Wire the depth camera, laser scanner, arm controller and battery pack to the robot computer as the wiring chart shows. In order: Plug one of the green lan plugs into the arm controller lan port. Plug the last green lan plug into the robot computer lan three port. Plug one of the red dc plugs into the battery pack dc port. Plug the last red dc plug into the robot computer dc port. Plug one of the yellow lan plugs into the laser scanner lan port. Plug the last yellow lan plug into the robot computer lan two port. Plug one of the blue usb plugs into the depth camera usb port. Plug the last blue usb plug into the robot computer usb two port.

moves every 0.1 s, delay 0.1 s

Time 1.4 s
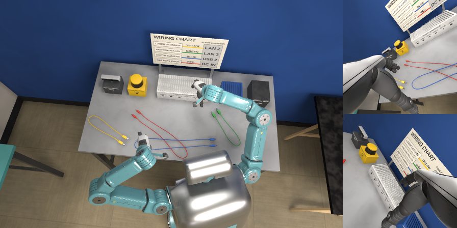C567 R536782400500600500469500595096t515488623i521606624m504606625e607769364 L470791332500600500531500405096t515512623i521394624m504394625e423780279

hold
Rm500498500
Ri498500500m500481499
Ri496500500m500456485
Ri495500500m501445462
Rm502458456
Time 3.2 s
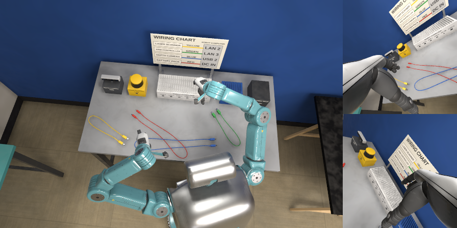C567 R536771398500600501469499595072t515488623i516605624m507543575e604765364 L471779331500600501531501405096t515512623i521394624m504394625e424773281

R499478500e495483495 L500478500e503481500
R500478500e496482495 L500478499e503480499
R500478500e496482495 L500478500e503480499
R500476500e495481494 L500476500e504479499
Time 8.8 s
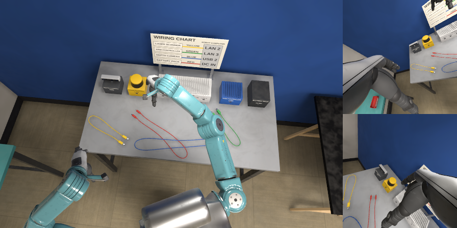C567 R478747383480597488472506596072t515488623i516605624m507543575e544744341 L422735298500600500541500409096t515512623i521394624m504394625e386732241

R509545522492512512500e515544508
R513548521492514512500e516546506
R517550521492516512500e519548502
R522552521492518512500e522550498
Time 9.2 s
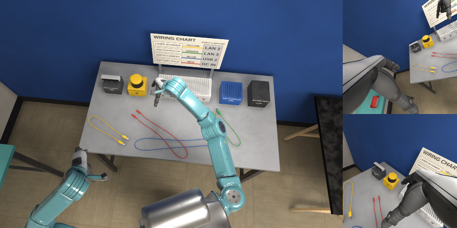C567 R481766392461590482489514598072t515488623i516605624m507543575e550763344 L421735298500600500541500409096t515512623i521394624m504394625e386732241

R527554520492519512500e525551494
R532555518492520512500e527550490
R537554516493522511500e529549486
R542554513494523510500e531547481
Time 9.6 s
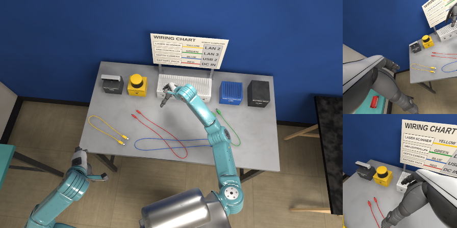C567 R493788400441580487513526596072t515488623i516605624m507543575e560784342 L421735298500600500541500409096t515512623i521394624m504394625e386732241

R547553510495523509500e533544477
R553549507497524508500e535539473
R557546504498524506500
R559541500499524505500
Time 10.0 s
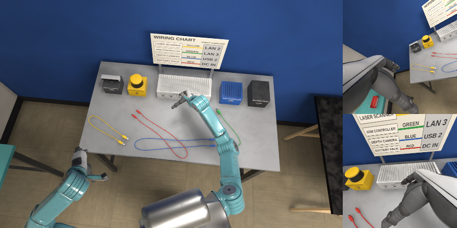C567 R513809405429571505540535585072t515488623i516605624m507543575e574802333 L421735298500600500541500409096t515512623i521394624m504394625e386732241

R559536496501523504500
R559530493502521503500
R558525490503520502500e537515465
R556518488505519501500e537509465
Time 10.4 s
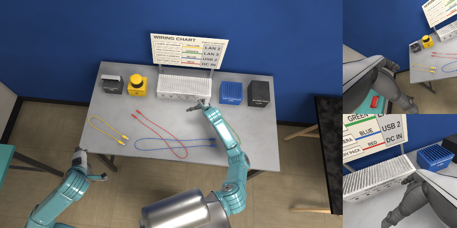C567 R538823404431566528563537569072t515488623i516605624m507543575e589813319 L421735298500600500541500409096t515512623i521394624m504394625e386732241

R553512486506517500500e535504465
R549506485506514500500e532499467
R543502485507512499500e529496469
R538497486508510498500e527494472
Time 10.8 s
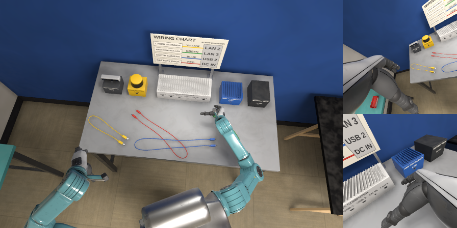C567 R560827399439562549577532555072t515488623i516605624m507543575e604815304 L422735298500600500541500409096t515512623i521394624m504394625e386732241

R533494486508509497500e524492475
R529492487509507496500e521491477
R526490489509505495500e519490479
R523489491509503494500e516490481
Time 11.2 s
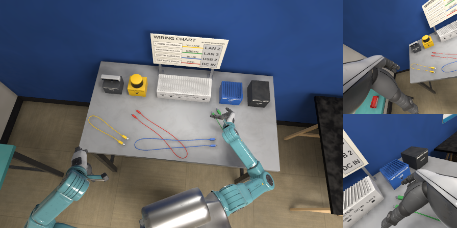C567 R574824394448557564584521549072t515488623i516605624m507543575e614812293 L421735298500600500541500409096t515512623i521394624m504394625e386732242

R519488492509503493500e514490483
R516488493509502493500e511491486
R512489494508501494500e510492487
R510490495507500495500e508493489
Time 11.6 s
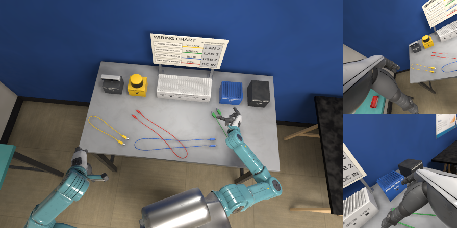C567 R582819391456553572587507548072t515488623i516605624m507543575e621808286 L421735298500600500541500409096t515512623i521394624m504394625e386732241

R507491495506500495500e506494492
R505494496504500496500e505496494
R503495498503500497500e503497496
R502497499
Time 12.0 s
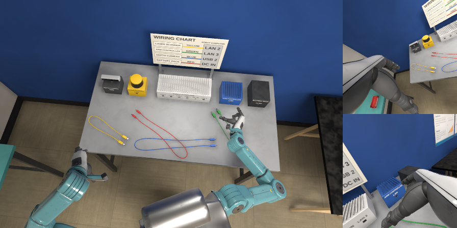C567 R585816389459550576587498549072t515488623i516605624m507543575e623805282 L421735298500600500541500409096t515512623i521394624m504394625e386732241

hold
hold
hold
R500504501t500503501i500497501
R500508503t500509501i499492501
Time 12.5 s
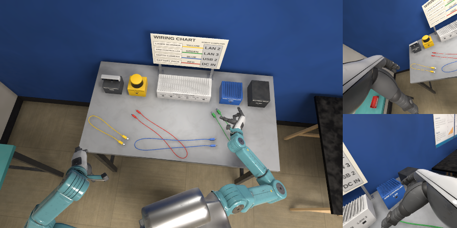C567 R585815389460550577587496548072t515488623i516605624m507543575e624805281 L421735298500600500541500409096t515512623i521394624m504394625e386732241

R500513504t500511501i499489501
R500517506t500511500i500488500
R501520507t500511500i500487500
R501522507t500512500i500487500e495507501
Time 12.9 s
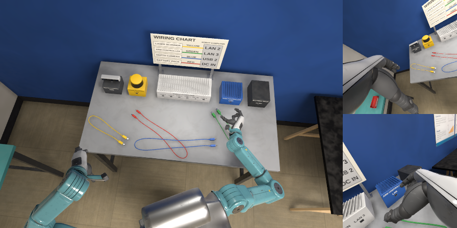C567 R585821391460550577587496548052t515500624i515592625m507543575e622807281 L421735298500600500541500409096t515512623i521394624m504394625e386732241

R501523507t500514500i500487500
R500523507t500512500i500487500
R500523506t500511500i500488500
R501523506t500509500i500493500
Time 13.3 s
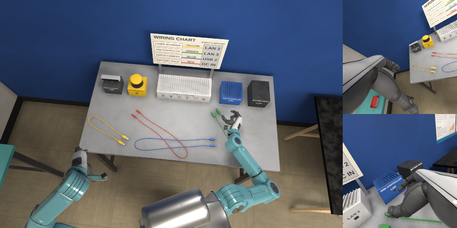C567 R585831394460550577587496548029t515515624i515575625m507543575e619811282 L421735298500600500541500409096t515512623i521394624m504394625e386732242

R501524505t500509500i500495500e492508500
R500523504t500501500i500496500m499500499
R500521503t501511497i502484496m500500497
R500518502t500502500i500499500m499500500
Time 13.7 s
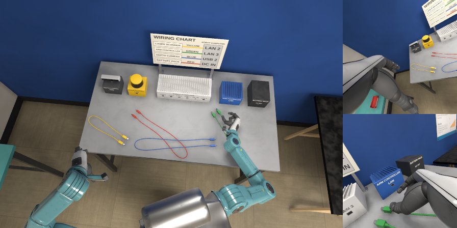C567 R585840396459550577587497549018t515523624i515568625m506543574e615815282 L422735298500600500541500409096t515512623i521394624m504394625e386732241

R501513501t501509498i501494498m500500499
R501508501t499497501i499507502m500500501
R500504500t499498501
hold
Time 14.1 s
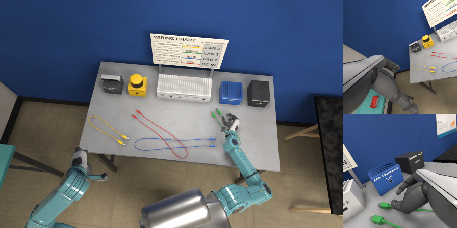C567 R586845396459550577587496549010t516528623i516564625m506543573e612818281 L421735298500600500541500409096t515512623i521394624m504394625e386732241

hold
hold
R495503507
R490506514500499500500
R487510518e487507518
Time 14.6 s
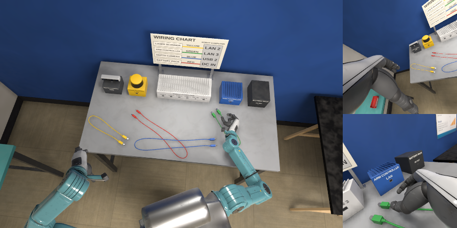C567 R585846397460550577587496548014t515526624i515567625m506543574e611819282 L422735298500600500541500409096t515512623i521394624m504394625e386732241

R487512518e485507518
R489513515e484508514
R492512511e486507509
R495511506e490505505
